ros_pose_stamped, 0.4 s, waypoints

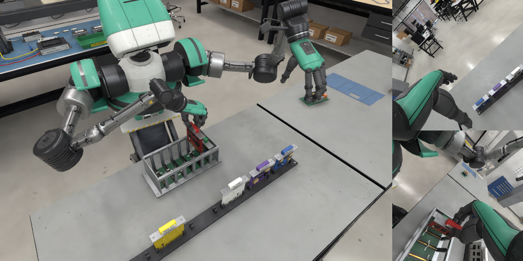R 318 91 198, 3 3 -100, -12 99 2, 9, tips 14 34 124, 24 58 125, 7 59 126, -10 43 56, -22 41 51. L 480 360 366, 0 0 -100, -100 0 0, 96, tips 15 12 123, 21 -106 124, 4 -106 125, -13 -107 122, -28 -104 102. Camera 911 -172 773, -67 31 -68, 43 90 -2
right_pose: {position: {x: 0.3185, y: 0.0915, z: 0.1978}, orientation: {x: -0.062, y: 0.998, z: 0.012, w: 0.017}}
right_gripper: {position: 0.0093}
right_thumb: {thumb_x: 0.0144, thumb_y: 0.0343, thumb_z: 0.1244}
right_index: {index_x: 0.0237, index_y: 0.0582, index_z: 0.1253}
right_middle: {middle_x: 0.0070, middle_y: 0.0590, middle_z: 0.1255}
right_ring: {ring_x: -0.0100, ring_y: 0.0427, ring_z: 0.0558}
right_little: {little_x: -0.0217, little_y: 0.0414, little_z: 0.0507}
left_pose: {position: {x: 0.4796, y: 0.3605, z: 0.3656}, orientation: {x: 0.707, y: -0.707, z: 0.000, w: 0.000}}
left_gripper: {position: 0.0960}
left_thumb: {thumb_x: 0.0150, thumb_y: 0.0120, thumb_z: 0.1231}
left_index: {index_x: 0.0211, index_y: -0.1057, index_z: 0.1242}
left_middle: {middle_x: 0.0040, middle_y: -0.1062, middle_z: 0.1253}
left_ring: {ring_x: -0.0126, ring_y: -0.1069, ring_z: 0.1215}
left_little: {little_x: -0.0281, little_y: -0.1044, little_z: 0.1022}

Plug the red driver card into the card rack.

right_pose: {position: {x: 0.3188, y: 0.0916, z: 0.1921}, orientation: {x: -0.062, y: 0.998, z: 0.012, w: 0.017}}
right_gripper: {position: 0.0000}
right_thumb: {thumb_x: 0.0159, thumb_y: 0.0473, thumb_z: 0.1202}
right_index: {index_x: 0.0223, index_y: 0.0509, index_z: 0.1227}
right_middle: {middle_x: 0.0065, middle_y: 0.0532, middle_z: 0.1229}
right_ring: {ring_x: -0.0101, ring_y: 0.0426, ring_z: 0.0558}
right_little: {little_x: -0.0213, little_y: 0.0414, little_z: 0.0508}
left_pose: {position: {x: 0.4797, y: 0.3605, z: 0.3656}, orientation: {x: 0.707, y: -0.707, z: 0.000, w: 0.000}}
